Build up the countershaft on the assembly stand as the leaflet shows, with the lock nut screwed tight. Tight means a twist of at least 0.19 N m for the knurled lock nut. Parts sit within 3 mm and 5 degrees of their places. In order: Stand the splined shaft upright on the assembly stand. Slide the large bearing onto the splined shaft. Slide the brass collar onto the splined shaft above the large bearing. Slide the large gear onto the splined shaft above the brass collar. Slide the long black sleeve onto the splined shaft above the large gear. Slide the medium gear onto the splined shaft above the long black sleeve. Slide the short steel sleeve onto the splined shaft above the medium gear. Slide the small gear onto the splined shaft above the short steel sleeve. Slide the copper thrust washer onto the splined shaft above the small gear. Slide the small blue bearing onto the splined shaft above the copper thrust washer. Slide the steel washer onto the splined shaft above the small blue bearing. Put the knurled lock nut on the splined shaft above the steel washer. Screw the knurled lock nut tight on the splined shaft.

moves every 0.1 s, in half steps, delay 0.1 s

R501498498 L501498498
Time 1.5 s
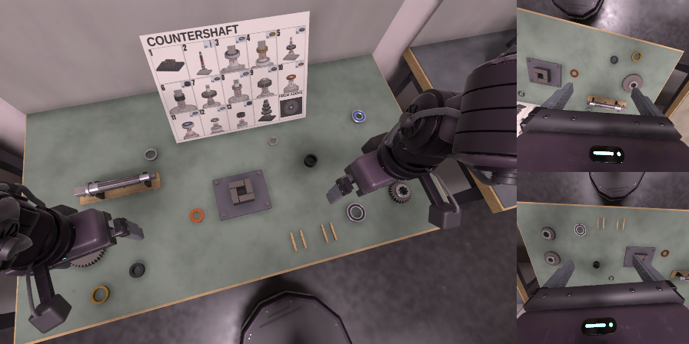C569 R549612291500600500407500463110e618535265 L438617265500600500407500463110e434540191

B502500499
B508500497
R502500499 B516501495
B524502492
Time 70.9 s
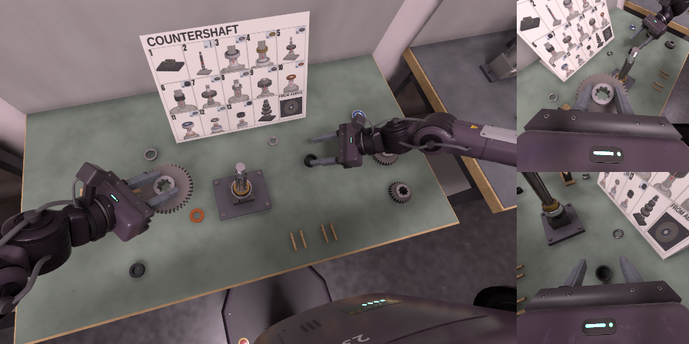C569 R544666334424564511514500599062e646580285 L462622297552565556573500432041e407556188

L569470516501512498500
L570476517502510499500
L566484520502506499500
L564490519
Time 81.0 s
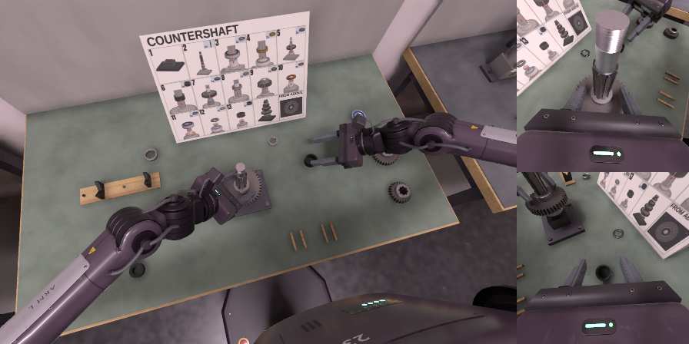C569 R544666334424564511514500599062e646580285 L495658308557563552567500426060e409599214

hold
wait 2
R499500498 L493494491
R501504498 L485488484
R501506496 L474482474
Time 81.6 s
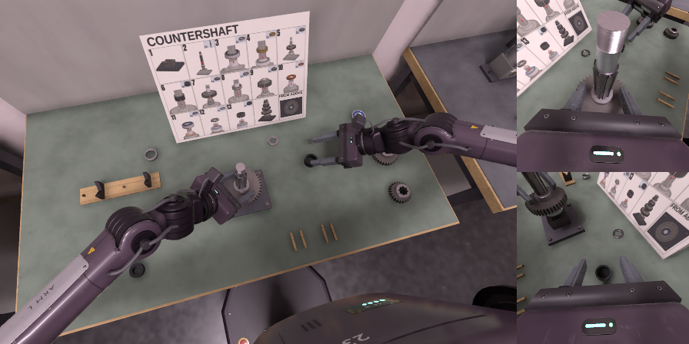C569 R544666334424564511514500599062e646580285 L494657307557563552567500426060e408597212

R500506494500500500503 L466478468
R499508496 L457476473500498500500
R499508498 L447476484499494502500
R501508498500500500497 L437480499495486506500
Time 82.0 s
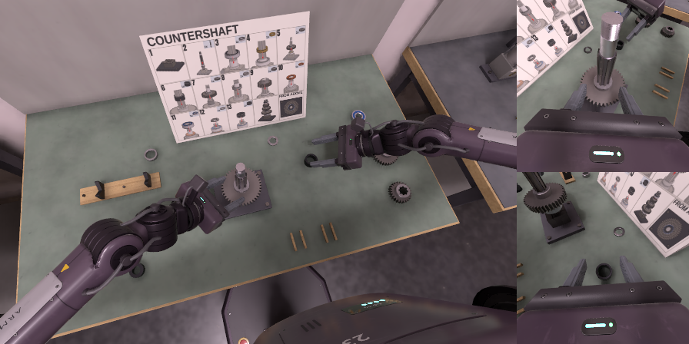C569 R544668334424564511514500599065e646581285 L486653301556564553568500427060e405585204

R501510498 L429484512493480506500
R502510499 L421486523493478506500
R502510499500502500494 L417486528491476507500
R499510498 L415486529491474507500
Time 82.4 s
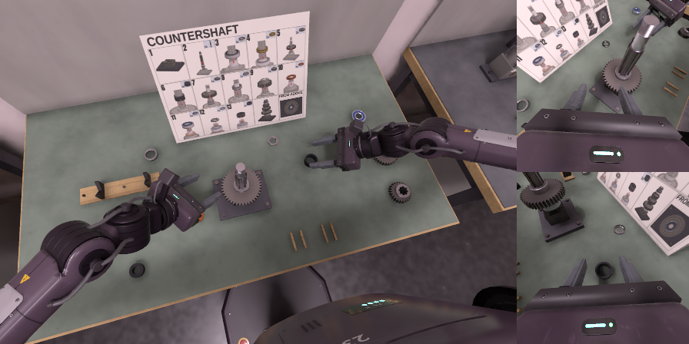C569 R544670334424564511515500599059e645582285 L469649305545569557578500438060e404578201

R499510498 L415488529491472507500
R501510498 L415494531489472505500
R501510496 L422502533489474505500
R501510498501500502503 L432512538489476505500
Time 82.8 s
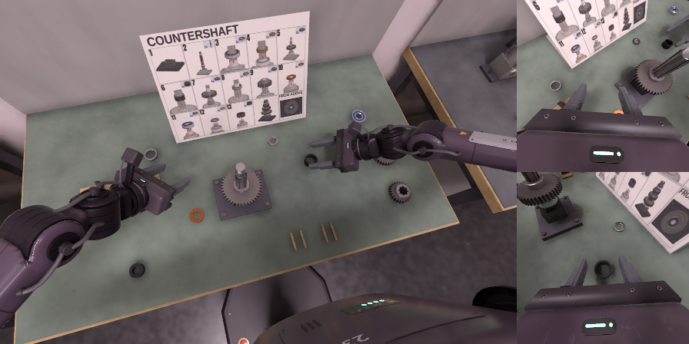C569 R544673334424564511515500599059e644583286 L450648312530575559590499455060e403578203

R501512498 L439520542489476505500
R501512498 L447528548491476505500
R501508498502500499495 L454534551491478505500
R503508497 L460538549490480503500
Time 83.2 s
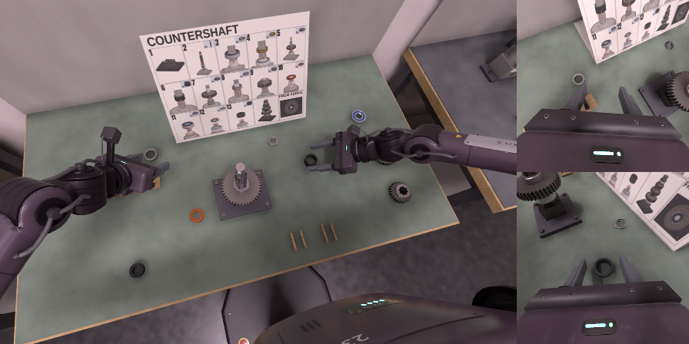C569 R544676334424564512515500599062e644584286 L437653322517580557596499472060e405588212

R503510497500500500493 L464540548490480503500
R503510497 L466542547490480503500
R501508496 L468540549490482503500
R501506496 L472530539492484502500
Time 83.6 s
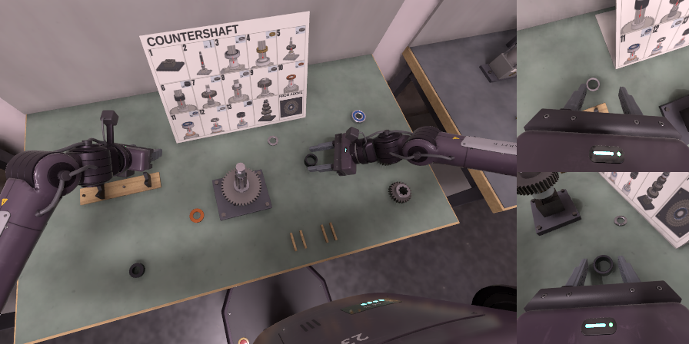C569 R545678333424564512515500599055e643585287 L428663333508585552599499487060e409597225

R501504498 L481520526496488501500
L489510512
L496500501501498502500
hold
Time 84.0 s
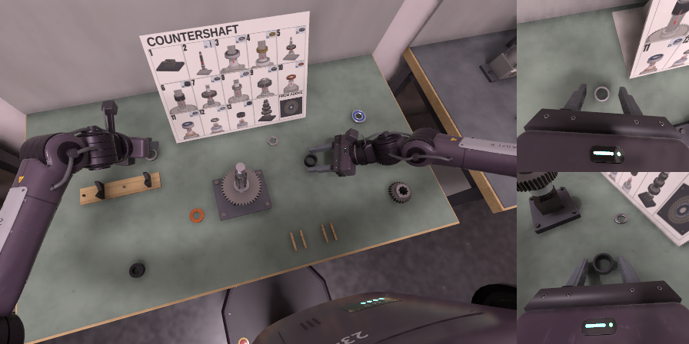C569 R545679333424564512515500599055e643586287 L425667339504586550600499494060e411599230

hold
R500500500
R496500501500500500460
R498498499500500500460
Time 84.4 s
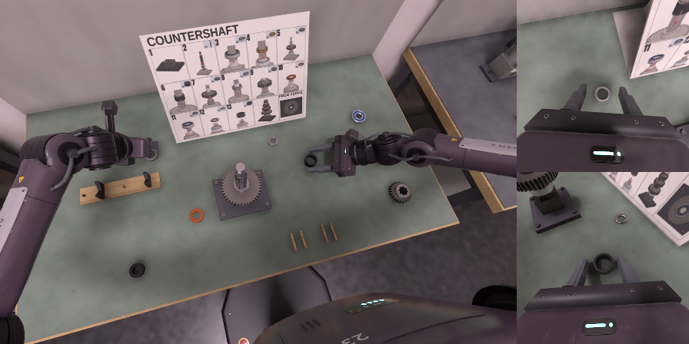C569 R545679333424564512515500599055e643586287 L425667339503586550600500494060e411599230

R499498498500500500460
L501498498
R501498498500500500460
R501498498500500500490
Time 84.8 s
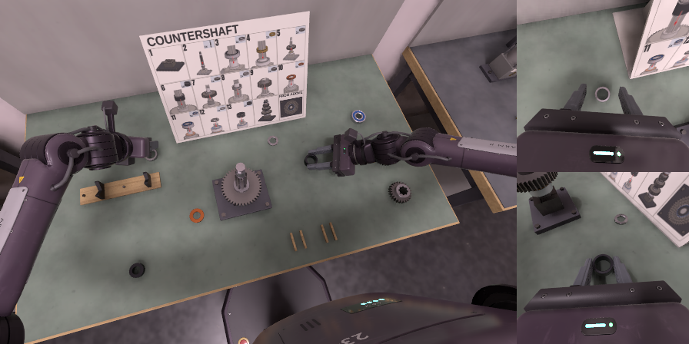C569 R544679333424564512515500599037e643586287 L425667339503586550600500494060e411599230

R499498498500500500490
R499498498500500500490
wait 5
R500488500
R500474500
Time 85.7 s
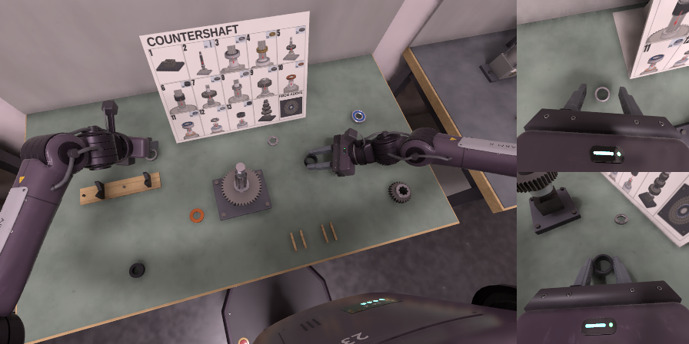C569 R544679333424564511515500599037e643585287 L425667339503586550600500494060e411599230

R496458501
R494448500
R484438494500498500500
R474434489500496500500
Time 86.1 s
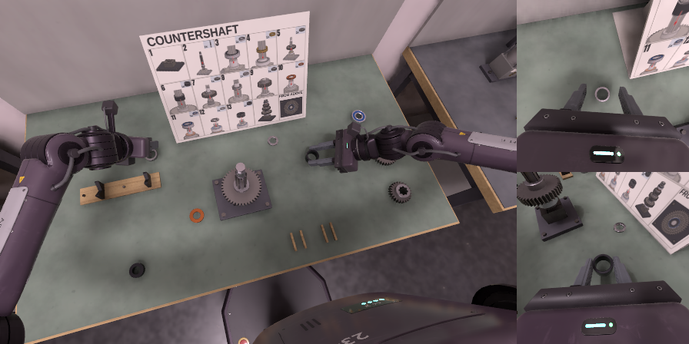C569 R543669334424564512515500599037e646582285 L425667339503586550600500494060e411599230

R466430485500496500500
R463428481500496500500
R463428479500496500500
R462430478500496500500e495482512
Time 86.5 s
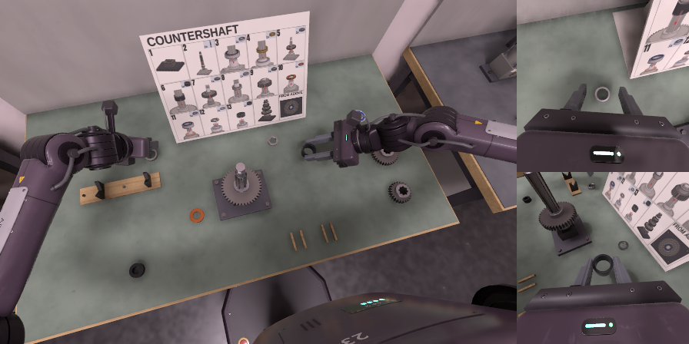C569 R535654330424564509512500599037e646578285 L425667339503586550600500494060e411599230

R459430472500496500500 Le500496508
R457432467500496500500
R456436469500496500500
R455438473500496500500
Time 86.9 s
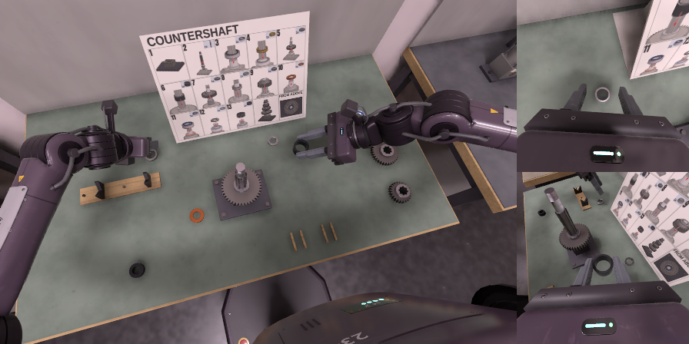C569 R526639324424564507509500600037e645574288 L425667339503586550600500494060e411598230

R452440470
R449442467501496502500
R446446465
R446454465
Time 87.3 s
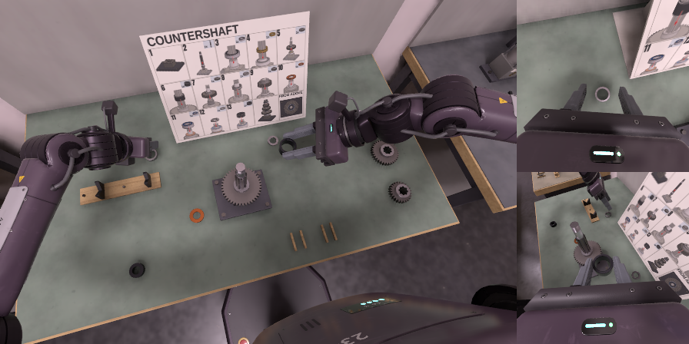C569 R515626318423564505507500600037e639572294 L425667339503586550600500494060e411598230

R445466468500498500500
R444476472
R446488472
R448496471
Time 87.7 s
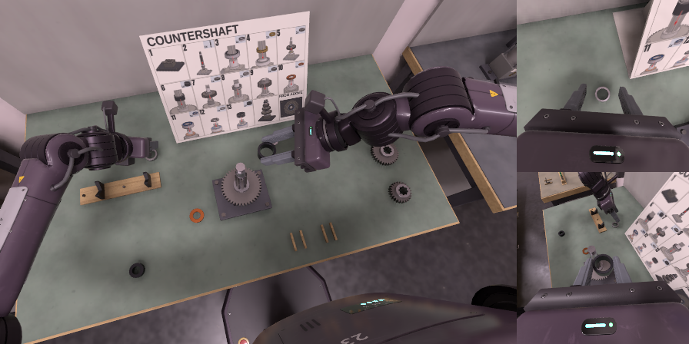C569 R502620311424564504506500600037e629571302 L425667339503586550600500494060e411598230

R454502476e451500531
R462506482
R478510488
R496512493
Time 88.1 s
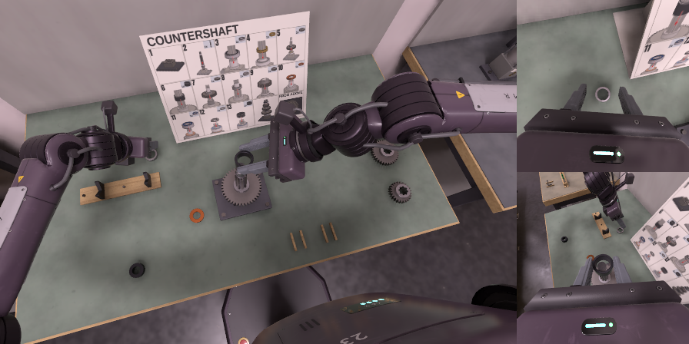C569 R492621307423564505506500600037e620572308 L424667339503586550600500494060e411598230

R505506496
R506502498
hold
hold
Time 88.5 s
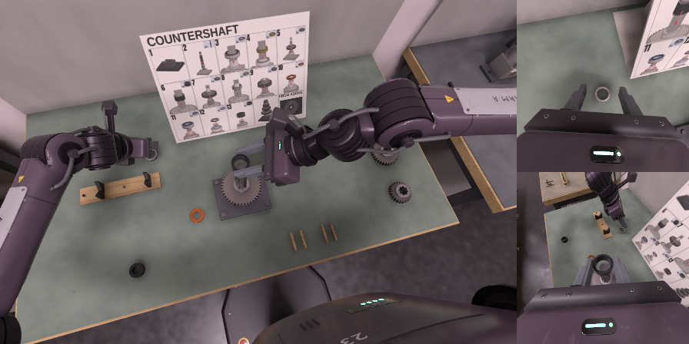C569 R492623307423564505506500600037e621573308 L425667339503586550600500494060e411598230

R500500500
R500504500
R501512498
R501518496499500502500
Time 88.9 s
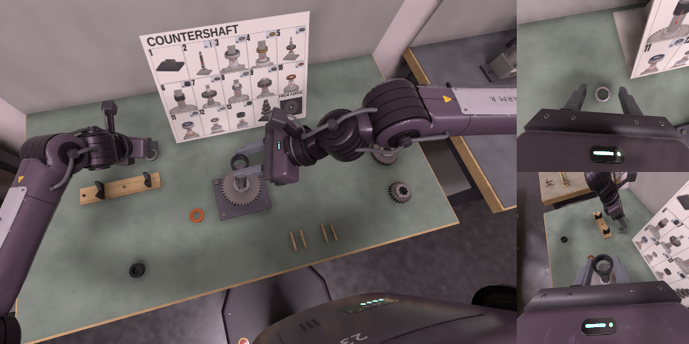C569 R492624307423564505506500600037e620574308 L424667339503586550600500494060e411598230

R501518496
R503518497
R503520497
R504522499
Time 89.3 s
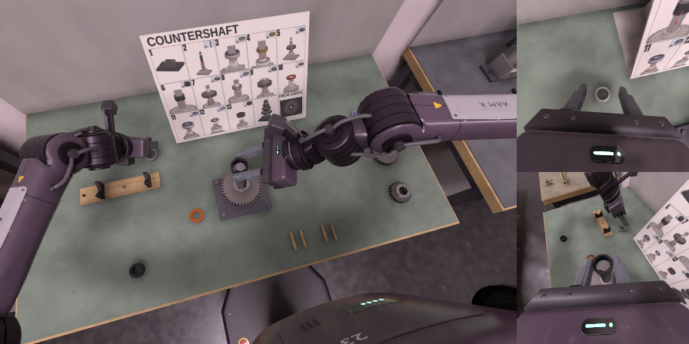C569 R492628306423564504506501600037e620576307 L425667339503586550600500494060e411598230

R504520499
R504520499
R502516499
R502510499
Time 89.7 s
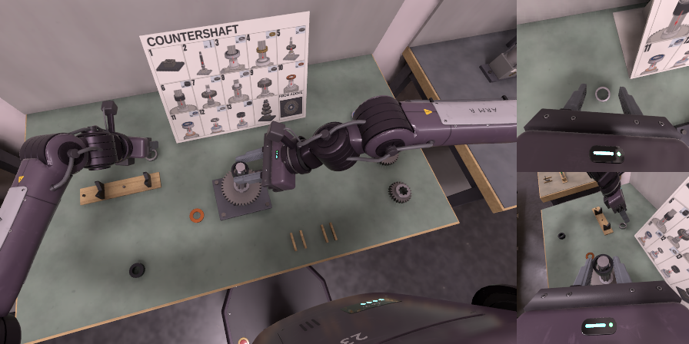C569 R492633307423564504506501600037e620579307 L425667339503586550600500494060e411598230

R502504499
hold
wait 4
R504500499
hold
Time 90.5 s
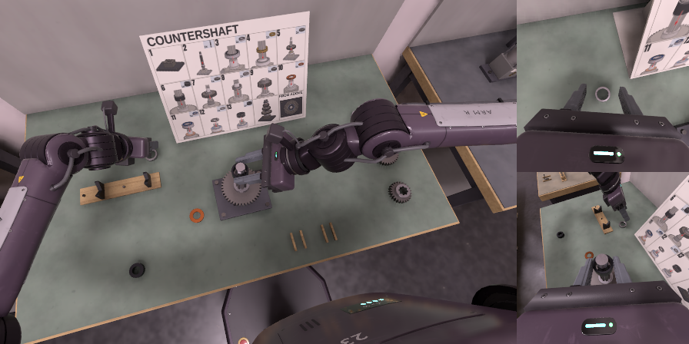C569 R492634307423564504506501600037e620579307 L424667339503586550600500494060e411598230

R504502499
R503504497
R501506498
R502508499
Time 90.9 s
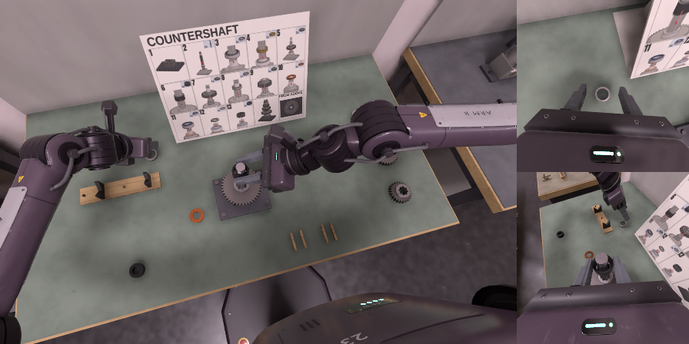C569 R492635307423564504506501600037e620580307 L425667339503586550600500494060e411598230

R502506499
R501504498
hold
R501500498
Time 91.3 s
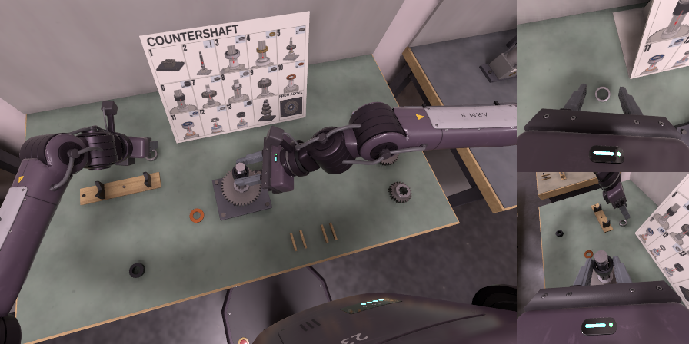C569 R492637307423564504506501600037e620581307 L425667339503586550600500494060e411598230

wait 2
R501504498
R503512497
R504518499
R504524499
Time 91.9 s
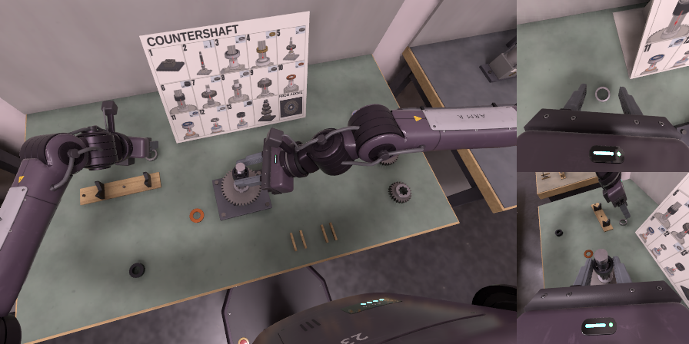C569 R492639307423564504506501600037e620582306 L425667339503586550600500494060e411598230

R502526499
R502526499
R501526498
R501528498e492508502
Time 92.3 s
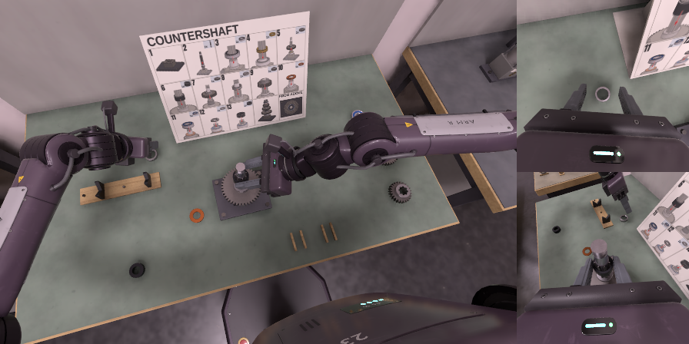C569 R492645307423564504506501600037e620585306 L425667339503586550600500494060e411598230

R503528497
R505526496
R507522496
R505518496
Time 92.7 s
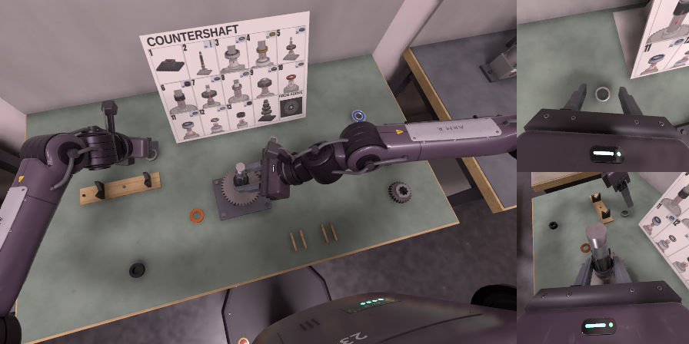C569 R492651307423563504506500600037e619587306 L424667339503586550600500494060e411598230

R505514496
R503510497
R503508497
R503508497
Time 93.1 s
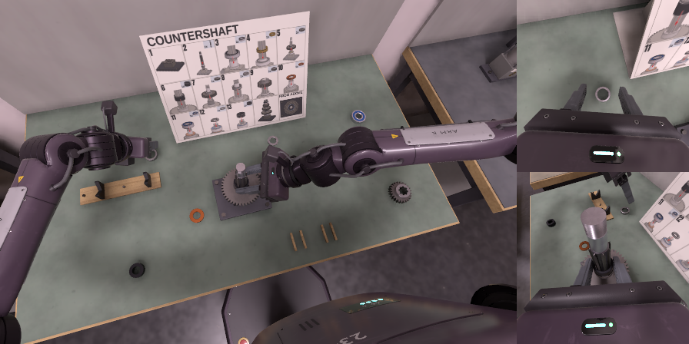C569 R492654307423563504506500600037e619588306 L424667339503586550600500494060e411598230

R503512497
hold
R503514497
hold
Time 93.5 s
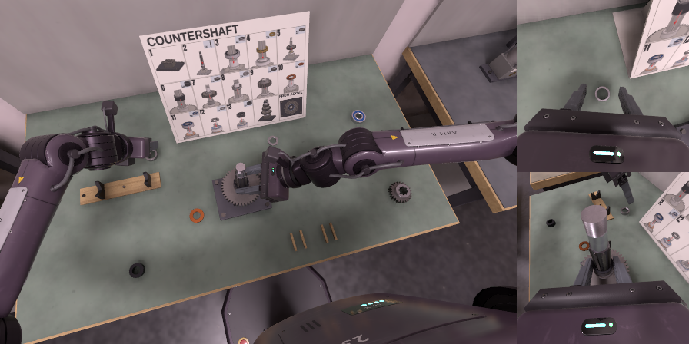C569 R492654307422563505506500600037e619588306 L425667339503586550600500494060e411598230

hold
R503508497
R503502497499500498519
hold
hold
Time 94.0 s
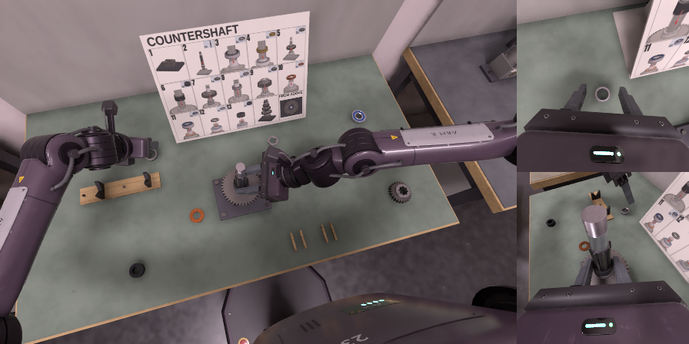C569 R492654307422563505506500600037e619588305 L425667339503586550600500494060e411598230

hold
R503500497
hold
hold
